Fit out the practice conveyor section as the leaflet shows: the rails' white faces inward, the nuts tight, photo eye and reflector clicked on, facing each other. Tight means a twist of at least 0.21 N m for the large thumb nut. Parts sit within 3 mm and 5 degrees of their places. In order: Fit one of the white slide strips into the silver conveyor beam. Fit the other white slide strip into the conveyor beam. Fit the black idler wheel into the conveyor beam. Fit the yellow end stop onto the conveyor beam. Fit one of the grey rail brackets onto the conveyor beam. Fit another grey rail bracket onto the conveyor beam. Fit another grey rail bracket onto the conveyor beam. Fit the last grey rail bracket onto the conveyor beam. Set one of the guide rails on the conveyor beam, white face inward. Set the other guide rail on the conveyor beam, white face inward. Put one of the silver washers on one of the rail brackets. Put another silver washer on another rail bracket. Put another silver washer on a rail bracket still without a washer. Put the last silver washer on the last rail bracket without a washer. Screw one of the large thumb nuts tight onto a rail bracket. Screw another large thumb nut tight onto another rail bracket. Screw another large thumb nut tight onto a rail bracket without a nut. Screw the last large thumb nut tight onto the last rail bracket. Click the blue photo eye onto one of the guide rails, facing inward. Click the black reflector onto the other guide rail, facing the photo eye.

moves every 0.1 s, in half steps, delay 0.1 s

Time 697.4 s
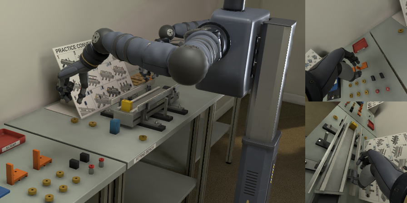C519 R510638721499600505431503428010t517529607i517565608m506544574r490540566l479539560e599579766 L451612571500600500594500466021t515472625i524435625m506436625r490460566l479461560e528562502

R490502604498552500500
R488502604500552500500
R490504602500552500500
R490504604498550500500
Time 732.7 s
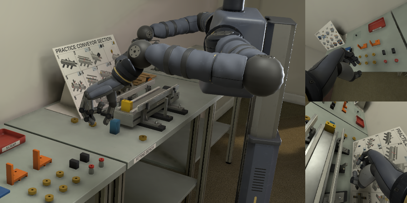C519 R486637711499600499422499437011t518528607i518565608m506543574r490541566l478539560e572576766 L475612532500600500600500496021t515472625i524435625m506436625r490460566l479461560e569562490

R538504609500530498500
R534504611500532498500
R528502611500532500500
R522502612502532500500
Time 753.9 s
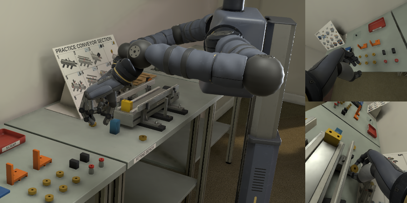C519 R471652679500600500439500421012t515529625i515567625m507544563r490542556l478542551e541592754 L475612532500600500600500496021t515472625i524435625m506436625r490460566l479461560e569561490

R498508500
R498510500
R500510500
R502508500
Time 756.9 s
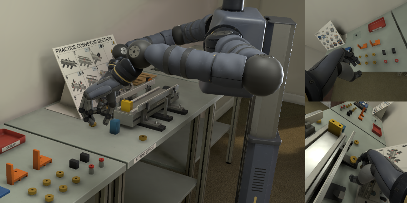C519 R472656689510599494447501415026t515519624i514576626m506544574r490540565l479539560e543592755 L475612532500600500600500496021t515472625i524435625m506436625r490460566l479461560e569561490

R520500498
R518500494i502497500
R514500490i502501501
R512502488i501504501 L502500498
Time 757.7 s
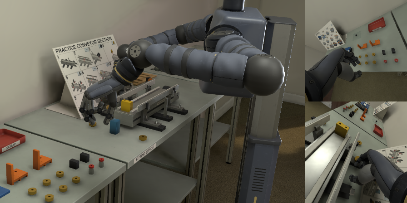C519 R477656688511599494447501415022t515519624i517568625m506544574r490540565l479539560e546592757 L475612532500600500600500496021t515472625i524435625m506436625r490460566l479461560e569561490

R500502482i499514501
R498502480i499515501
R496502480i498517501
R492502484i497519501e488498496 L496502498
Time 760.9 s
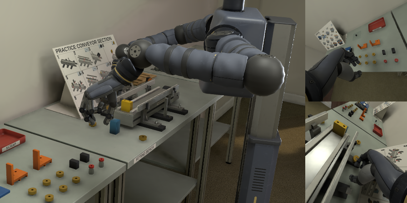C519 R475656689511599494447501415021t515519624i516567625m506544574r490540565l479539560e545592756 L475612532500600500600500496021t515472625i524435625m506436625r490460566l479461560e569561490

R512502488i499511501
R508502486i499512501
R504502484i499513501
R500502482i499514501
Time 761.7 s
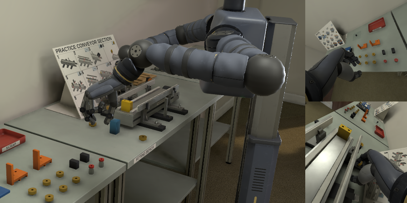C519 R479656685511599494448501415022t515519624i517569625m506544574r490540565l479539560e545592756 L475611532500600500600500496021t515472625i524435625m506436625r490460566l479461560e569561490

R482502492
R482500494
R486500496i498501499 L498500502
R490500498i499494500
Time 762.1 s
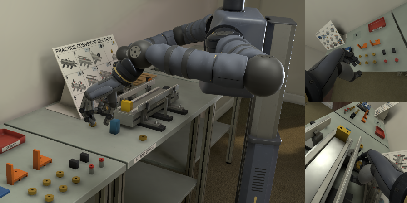C519 R476657682511599494448501415031t515519624i514587626m506544574r490540565l479539560e543593755 L475612531500600500600500496021t515472625i524435625m506436625r490460566l479461560e570561490

R490498498i501489500
R488498500i502489500
R488500502i502489499
R488500506i501490499
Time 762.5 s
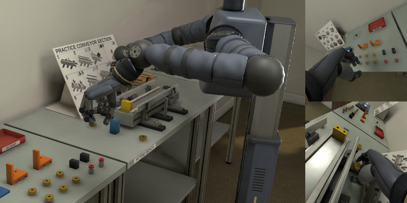C519 R474657682511599494448501415029t515519624i515581626m506544574r490540565l479539560e541594754 L475612532500600500600500496021t515472625i524435625m506436625r490460566l479461560e569561490

R490498510i500490499
R492498514
R494500516i499489499
R494500516i500488499e500492504
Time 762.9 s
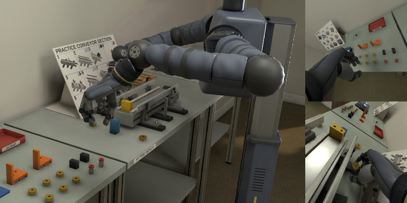C519 R472657682511599494448501415027t515519624i516579626m506544574r490540565l479539560e540594753 L475612531500600500600500496021t515472625i524435625m506436625r490460566l479461560e569561490

R496500516i500487499
R502500516i501487498
R506502516i501487498
R510502514
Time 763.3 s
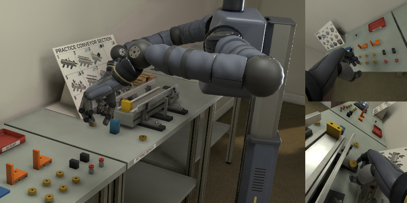C519 R470656685511599494447501415026t515519624i514577626m506544574r490540565l479539560e540593753 L475612532500600500600500496021t515472625i524435625m506436625r490460566l479461560e569562490

R512502514i502488498
R512502512
R514500506i502492499
R516500502i502497500
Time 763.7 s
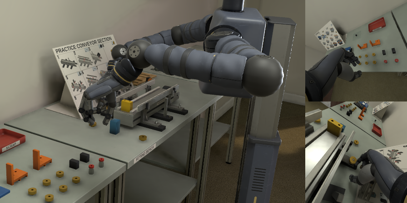C519 R471657688510599494447501415022t515519624i515568624m506543574r490540565l479539560e542593755 L475612532500600500600500496021t515472625i524435625m506436625r490460566l479461560e569562490

R516500500i501500500
R514500500i501502501
R514502500i500504501 L502500498
R514502498i500506501
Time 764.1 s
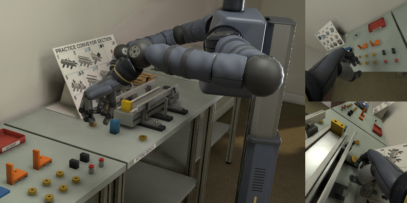C519 R473656689510599495447501415021t515519624i516566624m506544574r490540565l479539560e544592756 L475612532500600500600500496021t515472625i524435625m506436625r490460566l479461560e569562490

R516502494i500506501
R514502490i500507501
R514502488i500508501 L500500500
R512502488i499510501
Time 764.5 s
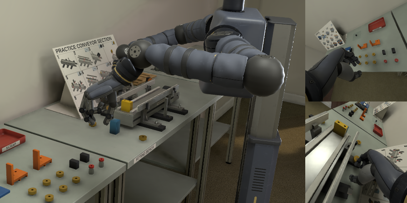C519 R476656689510599494447501415022t515519624i516567625m506544574r490540565l479539560e545592756 L475612532500600500600500496021t515472625i524435625m506436625r490460566l479461560e569562490

R508502486i499511501
R504502484i499512501
R502502482i499514501
R500502482i499515501
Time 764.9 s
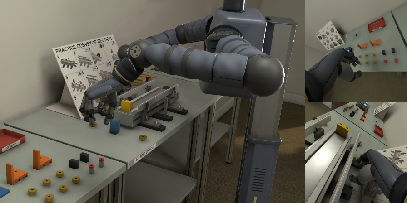C519 R478656687511599494447501415021t515519624i516567624m506544574r490540565l479539560e546592757 L475612532500600500600500496021t515472625i524435625m506436625r490460566l479461560e569562490

R498502482i498517501
R494504482i498518501
R488504484i497520501
R484502488i497520501
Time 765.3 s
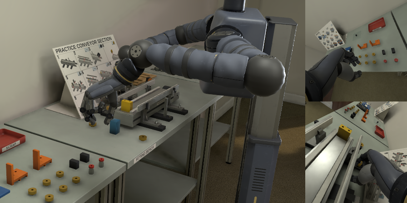C519 R479656684511599494448501415022t515519624i517568624m506544574r490540565l479539560e545592756 L475612532500600500600500496021t515472625i524435625m506436625r490460566l479461560e569562490

R482502492i497515500
R486502496i497506500 L496500502
R490500500i499496500
R492498500i501488500
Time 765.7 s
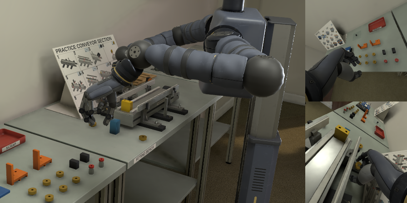C519 R476657682511599494448501415032t515519624i514588625m506544574r490540565l479539560e542593754 L475612532500600500600500496021t515472625i524435625m506436625r490460566l479461560e569562490

R490500500i502487500
R488500500i502489500
R488500504i501490499
R490500510i501491499
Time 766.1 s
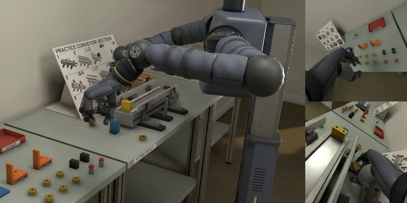C519 R474657682511599494448501415028t515519624i515580626m506544574r490540565l479539560e540594753 L475612532500600500600500496021t515472625i524435625m506436625r490460566l479461560e569562490

R494500514i500491499
R494500516i500490499
R494500516i500489499
R496500516i500488498
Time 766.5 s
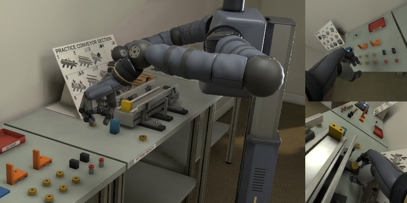C519 R472657683511599494448501415027t515519624i515579626m506544574r490540565l479539560e540594753 L475612532500600500600500496021t515472625i524435625m506436625r490460566l479461560e569562490

R502500516i501487498
R506502516
R510502514i502488498
R512502512
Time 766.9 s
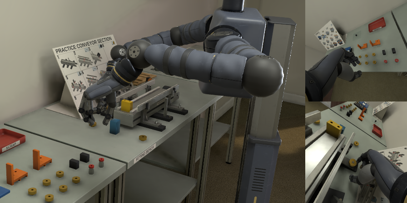C519 R470657686510599494447501415026t515519624i514576625m506544574r490540565l479539560e541594754 L474612532500600500600500496021t515472625i524435625m506436625r490460566l479461560e569562490

R514500512i502489499
R516500508
R516500504
R514502500i501499500 L502500498
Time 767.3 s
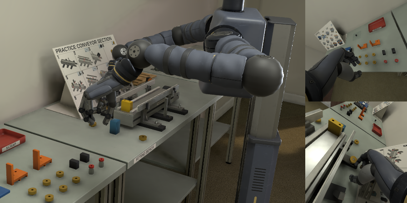C519 R471657688511599494447501415022t515519624i515568624m506543574r490540565l479539560e543593755 L475612532500600500600500496021t515472625i524435625m506436625r490460566l479461560e569562490

R514502500i501502500
R514502500i501504501
R514502498i500506501
R514502494i500507501
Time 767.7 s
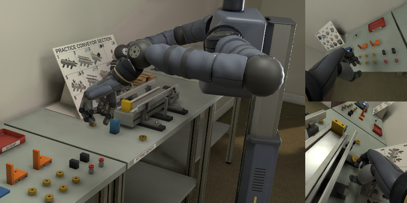C519 R474657689510599494447501415021t515519624i516566624m506544574r490540565l479539560e545593756 L475612532500600500600500496021t515472625i524435625m506436625r490460566l479461560e569562490

R514502490i500507501e504492504
R514502488i500509501
R512502488i499510502
R510502486i499512502
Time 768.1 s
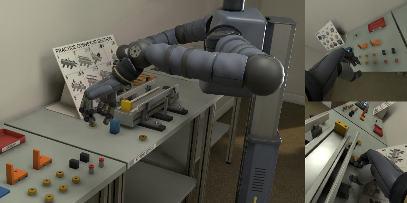C519 R476657689510599494447501415021t515519624i516567624m506544574r490540565l479539560e545591757 L475612532500600500600500496021t515472625i524435625m506436625r490460566l479461560e569561490

R506502484i499513502
R502502482i499514501
R500502480i499515501
R496502482i498517501
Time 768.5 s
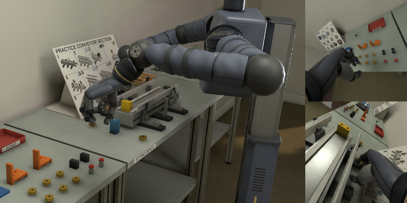C519 R478657687511599494447501415022t515519624i516567625m506544574r490540565l479539560e546592757 L475612532500600500600500496021t515472625i524435625m506436625r490460566l479461560e569562490

R492502484i498518501
R488502486i497519500
R482502488i497519500
R482502492i496513499
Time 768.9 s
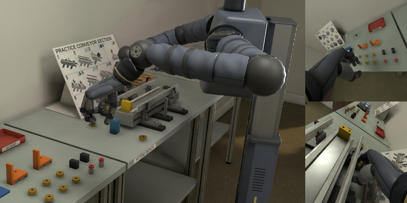C519 R479657684511599494448501415025t515519624i516575626m506544574r490540565l479539560e544592756 L475612532500600500600500496021t515472625i524435625m506436625r490460566l479461560e569562490

R486500496i497505499
R490500498i499496500 L500498502
R492500500i502489500
R490500500i502488500
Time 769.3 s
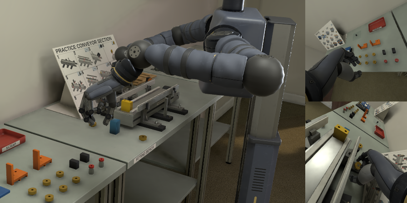C519 R475657682511599494447501415031t515519624i513587625m506544574r490540565l479539560e542593754 L475612532500600500600500496021t515472625i524435625m506436625r490460566l479461560e569562490

R490500502i502490500
R488500504i501491500
R490500510i500491500 L500500502
R492500514i500491499
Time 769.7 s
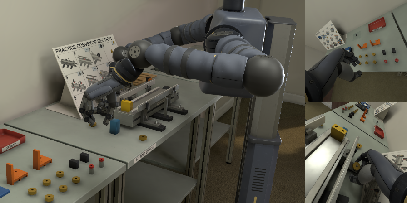C519 R473657682511599494448501415028t515519624i516579626m506544574r490540565l479539560e540594753 L475612531500600500600500496021t515472625i524435625m506436625r490460566l479461560e569562490

R494500516i500490499
R494502516i500489499
R496502516i501488499
R502500514i501487499
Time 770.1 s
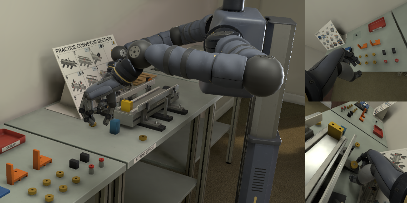C519 R471657684511599494448501415027t515519624i515579626m506544574r490540565l479539560e540594753 L475612532500600500600500496021t515472625i524435625m506436625r490460566l479461560e569562490

R506500514i501488498
R510502514i502487498
R512502514i502487498
R512500512
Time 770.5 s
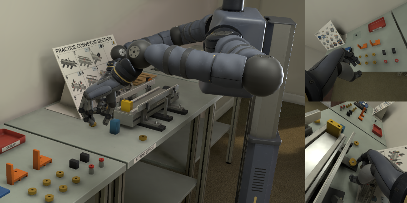C519 R470657686510599494447501415026t515519624i514576625m506544574r490540565l479539560e541593754 L474612532500600500600500496021t515472625i524435625m506436625r490460566l479461560e569562490

R514500508
R516500504
R516502502i501499500 L502500498
R514502500i501501500
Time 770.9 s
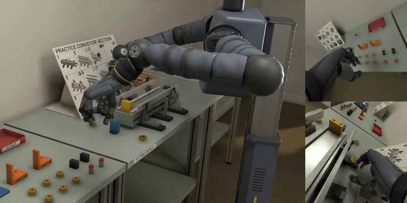C519 R472657689511599494447501415021t515519624i515566624m506543574r490540565l479539560e543593755 L475612532500600500600500496021t515472625i524435625m506436625r490460566l479461560e569562490

R514502500i501504501
R514502498i501505501
R514502494i500506501
R514502490i500507501
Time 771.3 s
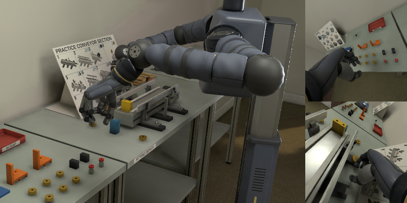C519 R475657689510599494447501415021t515519624i516567624m506544574r490540565l479539560e545592756 L475612532500600500600500496021t515472625i524435625m506436625r490460566l479461560e569561490

R514502488i500509501
R512502488i499510501
R510502486i499512501
R506502482i499513501
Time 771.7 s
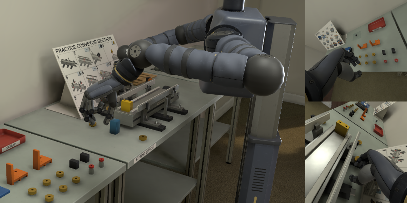C519 R477657688510599494447501415021t515519624i516567624m506544574r490540565l479539560e546592756 L475612532500600500600500496021t515472625i524435625m506436625r490460566l479461560e569561490

R502502482i499514502
R498502482i499516502
R496502482i498517502
R494502482i498519501
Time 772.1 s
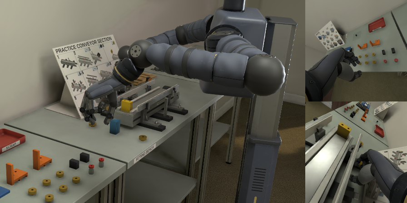C519 R478657686511599494447501415021t515519624i516567625m506544574r490540565l479539560e546592756 L475611532500600500600500496021t515472625i524435625m506436625r490460566l479461560e569561490

R488502484i497520501
R484502486i497521500
R480502488i496521500
R480500492i496519499
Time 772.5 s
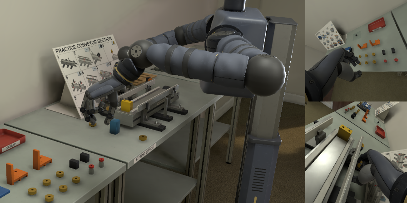C519 R478657683511599494448501415024t515519624i517572626m506544574r490540565l479539560e544593755 L476611532500600500600500496021t515472625i524435625m506436625r490460566l479461560e569562490

R484500496
Ri495518499 L496502500
L494502500
Ri494518499
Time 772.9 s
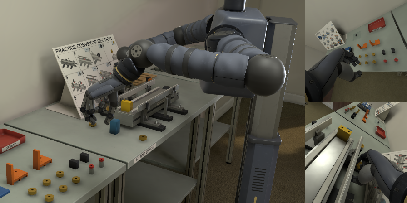C519 R478657682512599494448501414025t515519624i516573625m506544574r490540565l479539560e543594755 L476611532500600500600500496021t515472625i524435625m506436625r490460566l479461560e569562490

R484500498
Ri494519499
R482500500
R476500499
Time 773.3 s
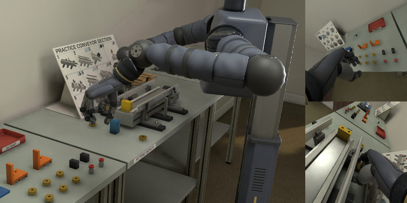C519 R478657682512599494448501414025t515519624i516573625m506544574r490540565l479539560e543594755 L475611532500600500600500496021t515472625i524435625m506436625r490460566l479461560e569562490

R472500499i494519499
R468500501
R466500503i493520499
R476502505i498502500
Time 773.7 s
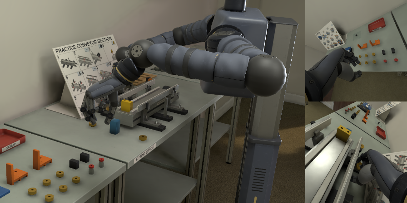C519 R476657682511599494449501414030t515519624i513585625m506544574r490540565l479539560e541594754 L476611532500600500600500496021t515472625i524435625m506436625r490460566l479461560e569562490

R492500508i503487501e494492500
R498496510i503484501
R498498510i503488500
R494502510i501492499
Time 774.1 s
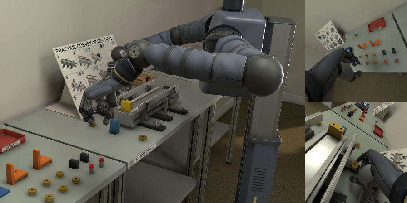C519 R472657684511599494447501415029t515519624i514582626m506544574r490540565l479539560e540593753 L475612532500600500600500496021t515472625i524435625m506436625r490460566l479461560e569562490

R496502512i501490499
R502500514i501490499
R506500516i501489499
R510502514
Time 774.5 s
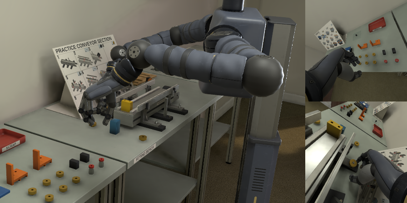C519 R470657685511599494447501415027t515519624i514579625m506544574r490540565l479539560e540593753 L474612532500600500600500496021t515472625i524435625m506436625r490460566l479461560e569562490

R510502512i502489499
R512502512i502488499
R516502510i503486499
R520502508i503485499
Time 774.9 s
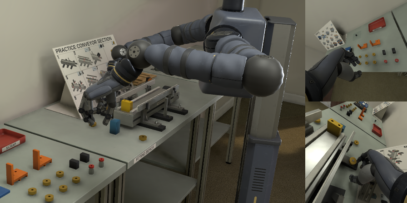C519 R471657687510599494447501415028t515519624i514580625m506544574r490540565l479539560e542593754 L474612532500600500600500496021t515472625i524435625m506436625r490460566l479461560e569562490

R522504508i503483498
R524504507i504481498
R524502501i503487498
R518500496i501498500
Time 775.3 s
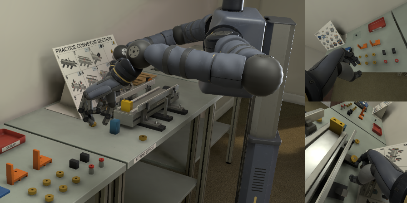C519 R474657689511599494447501415021t515519624i516567624m506544574r490540565l479539560e544592756 L474612532500600500600500496021t515472625i524435625m506436625r490460566l479461560e569562490

R510498492i499507501 L500502498
R506500492i498511502 L500502498
R508500494
R510500492i498511501
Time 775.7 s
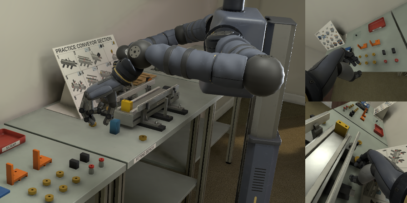C519 R476657688511599494447501415020t515519624i516565624m506544574r490540565l479539560e545592756 L475612532500600500600500496021t515472625i524435625m506436625r490460566l479461560e569561490

R506502486i499512501
R502502484i499512501
R500502482i499513501
R500502480i499516501
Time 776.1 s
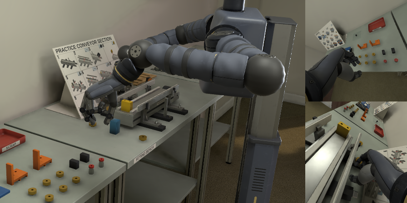C519 R478657687510599494447501415021t515519624i515567624m506544574r490540565l479539560e546592756 L475612532500600500600500496021t515472625i524435625m506436625r490460566l479461560e569561490

R498502478i499518501
R494504478i499520502
R490504478i499523502
R488504478i498527502 L496502496
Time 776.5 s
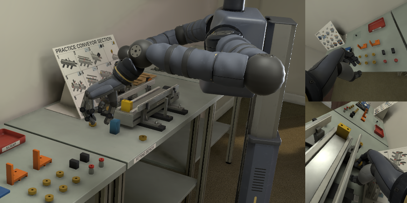C519 R478657686510599494447501415020t515519624i516564623m506544574r490540565l479539560e545592756 L475611532500600500600500496021t515472625i524435625m506436625r490460566l479461560e569561490

R496500496500500500500i498531502
Ri498535502 L496504496
Ri498534501
Ri497534500
